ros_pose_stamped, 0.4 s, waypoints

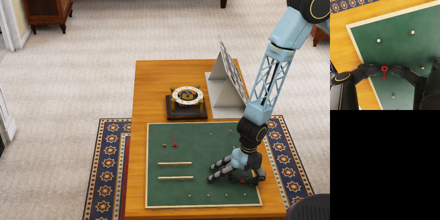R 540 265 14, 2 0 -100, 100 -5 2, 25, tips 0 -26 158, 30 125 157, 0 23 160, -30 125 157. Camera 600 1388 1205, 17 -78 -61, -98 -21 -1
pose: {position: {x: 0.5398, y: 0.2652, z: 0.0138}, orientation: {x: 0.724, y: 0.690, z: 0.006, w: 0.007}}
gripper: {position: 0.0248}
thumb: {thumb_x: 0.0000, thumb_y: -0.0256, thumb_z: 0.1577}
index: {index_x: 0.0303, index_y: 0.1247, index_z: 0.1570}
middle: {middle_x: 0.0000, middle_y: 0.0225, middle_z: 0.1604}
ring: {ring_x: -0.0303, ring_y: 0.1249, ring_z: 0.1566}

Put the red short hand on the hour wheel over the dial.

pose: {position: {x: 0.5400, y: 0.2659, z: 0.0132}, orientation: {x: 0.724, y: 0.690, z: 0.006, w: 0.008}}
gripper: {position: 0.0121}
thumb: {thumb_x: 0.0000, thumb_y: -0.0208, thumb_z: 0.1577}
index: {index_x: 0.0303, index_y: 0.1246, index_z: 0.1571}
middle: {middle_x: 0.0000, middle_y: 0.0144, middle_z: 0.1604}
ring: {ring_x: -0.0303, ring_y: 0.1245, ring_z: 0.1569}
